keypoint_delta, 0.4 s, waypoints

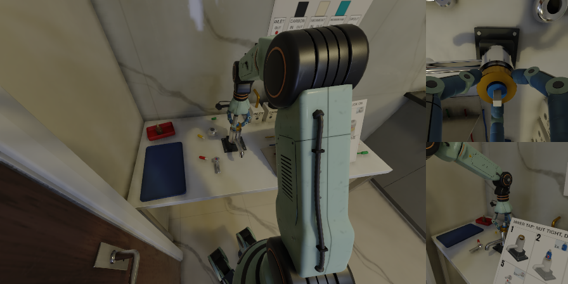R 111 488 550, 0 100 1, 35 -1 94, 43, tips 0 -29 145, 25 14 145, -26 16 146. Base. Camera 632, 0 74 67, 100 0 0

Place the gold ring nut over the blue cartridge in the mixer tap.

R500502501476500544525501453t500532483i463478473m538474472 B500501500
